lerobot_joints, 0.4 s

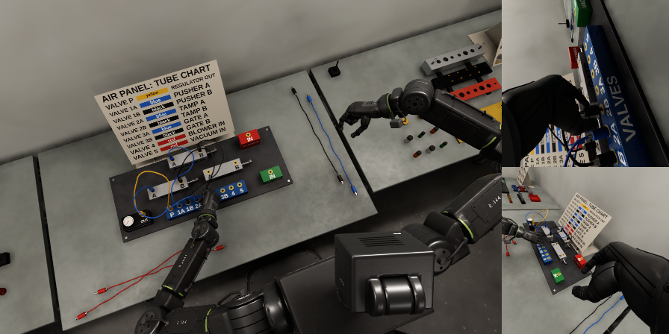R joints 125 77 -115 116 122 -56 6, 433 -219 380, -24 35 -91, 82 57 0, 15, tips 13 20 105, 13 58 105, 6 37 62, -8 34 55, -18 33 50. L joints 8 57 -45 113 -11 -30 7, 487 242 68, 68 33 -66, -49 87 -7, 13, tips 13 -21 104, 13 -57 105, 5 -37 62, -8 -34 55, -18 -33 49. Torso joints 848. Base. Camera 133 183 1220, 33 -11 -94, -35 -94 -1
{"right_j1.pos": 125.2, "right_j2.pos": 76.7, "right_j3.pos": -114.7, "right_j4.pos": 116.4, "right_j5.pos": 122.3, "right_j6.pos": -56.3, "right_j7.pos": 6.4, "right_grip.pos": 18, "right_thumb_x.pos": 12.5, "right_thumb_y.pos": 20.2, "right_thumb_z.pos": 104.8, "right_index_x.pos": 13.0, "right_index_y.pos": 58.1, "right_index_z.pos": 105.4, "right_middle_x.pos": 5.6, "right_middle_y.pos": 36.8, "right_middle_z.pos": 62.3, "right_ring_x.pos": -8.2, "right_ring_y.pos": 34.0, "right_ring_z.pos": 55.1, "right_little_x.pos": -17.9, "right_little_y.pos": 33.0, "right_little_z.pos": 50.2, "left_j1.pos": 7.6, "left_j2.pos": 56.8, "left_j3.pos": -45.1, "left_j4.pos": 113.4, "left_j5.pos": -10.8, "left_j6.pos": -29.8, "left_j7.pos": 7.0, "left_grip.pos": 16, "left_thumb_x.pos": 12.6, "left_thumb_y.pos": -21.5, "left_thumb_z.pos": 104.4, "left_index_x.pos": 13.0, "left_index_y.pos": -57.4, "left_index_z.pos": 105.3, "left_middle_x.pos": 5.0, "left_middle_y.pos": -36.9, "left_middle_z.pos": 62.0, "left_ring_x.pos": -8.2, "left_ring_y.pos": -33.9, "left_ring_z.pos": 54.9, "left_little_x.pos": -17.7, "left_little_y.pos": -33.2, "left_little_z.pos": 49.4, "t1.pos": 848.0, "forward.pos": 0.0, "left.pos": 0.0, "turn_left.pos": 0.0}

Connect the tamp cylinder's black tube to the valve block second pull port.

{"right_j1.pos": 125.2, "right_j2.pos": 76.7, "right_j3.pos": -114.7, "right_j4.pos": 116.4, "right_j5.pos": 122.3, "right_j6.pos": -56.3, "right_j7.pos": 6.4, "right_grip.pos": 18, "right_thumb_x.pos": 12.6, "right_thumb_y.pos": 21.0, "right_thumb_z.pos": 104.8, "right_index_x.pos": 13.0, "right_index_y.pos": 58.1, "right_index_z.pos": 105.4, "right_middle_x.pos": 5.5, "right_middle_y.pos": 36.9, "right_middle_z.pos": 62.4, "right_ring_x.pos": -8.3, "right_ring_y.pos": 34.2, "right_ring_z.pos": 55.1, "right_little_x.pos": -17.9, "right_little_y.pos": 33.1, "right_little_z.pos": 50.0, "left_j1.pos": 9.7, "left_j2.pos": 58.2, "left_j3.pos": -45.8, "left_j4.pos": 115.9, "left_j5.pos": -7.8, "left_j6.pos": -32.1, "left_j7.pos": 5.8, "left_grip.pos": 16, "left_thumb_x.pos": 12.7, "left_thumb_y.pos": -21.0, "left_thumb_z.pos": 104.4, "left_index_x.pos": 12.7, "left_index_y.pos": -57.2, "left_index_z.pos": 105.4, "left_middle_x.pos": 5.0, "left_middle_y.pos": -37.0, "left_middle_z.pos": 62.2, "left_ring_x.pos": -8.3, "left_ring_y.pos": -34.0, "left_ring_z.pos": 55.2, "left_little_x.pos": -17.3, "left_little_y.pos": -33.3, "left_little_z.pos": 49.0, "t1.pos": 848.0, "forward.pos": 0.0, "left.pos": -0.2, "turn_left.pos": 0.0}
